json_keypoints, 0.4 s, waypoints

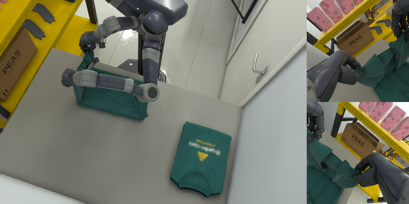R 360 8 258, 16 -2 -99, 67 -73 12, 2, tips 16 41 123, 21 58 126, 3 58 125, -12 52 122, -28 54 109. L 513 107 259, -5 -15 -99, -39 91 -12, 2, tips 16 -41 123, 22 -58 126, 4 -58 126, -12 -52 122, -28 -54 109. Base. Camera 681 779 1409, -31 -26 -91, -74 66 6
{"right": {"points": [340.8, 10.1, 376.6, 352.4, 15.9, 256.8, 367.4, -0.4, 259.5], "thumb": [15.7, 40.6, 122.8], "index": [20.7, 58.2, 125.8], "middle": [3.5, 57.7, 125.2], "ring": [-12.5, 52.3, 121.7], "little": [-27.5, 53.8, 109.3]}, "left": {"points": [518.7, 125.6, 377.2, 509.0, 117.1, 257.4, 517.6, 97.3, 260.1], "thumb": [16.3, -40.9, 122.9], "index": [21.7, -57.7, 126.0], "middle": [3.7, -57.7, 125.9], "ring": [-12.4, -52.0, 122.1], "little": [-28.0, -53.6, 109.0]}, "base": [0.0, 0.0, 0.000]}

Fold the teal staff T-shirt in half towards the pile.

{"right": {"points": [340.9, 10.6, 376.6, 353.3, 15.6, 256.9, 366.7, 1.0, 259.3], "thumb": [16.8, 52.8, 118.2], "index": [20.2, 48.8, 122.3], "middle": [3.9, 52.7, 123.0], "ring": [-12.4, 52.3, 121.5], "little": [-27.4, 54.3, 109.3]}, "left": {"points": [518.7, 126.1, 377.1, 509.3, 116.6, 257.4, 517.2, 98.4, 259.9], "thumb": [16.7, -53.6, 118.0], "index": [20.7, -47.4, 122.4], "middle": [4.4, -52.5, 122.7], "ring": [-12.2, -51.8, 121.6], "little": [-27.9, -54.5, 109.0]}, "base": [-59.9, 91.1, -0.002]}
